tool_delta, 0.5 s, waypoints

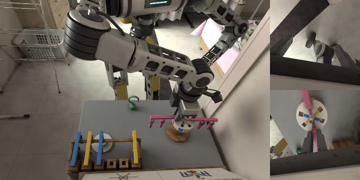R 187 477 309, 0 100 0, 7 0 -100, 11. L 376 763 652, 0 100 0, -76 0 -65, 110. Base. Camera 1405, 6 74 66, 100 -7 0

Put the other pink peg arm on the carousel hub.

R500500502500500500489 B500500500
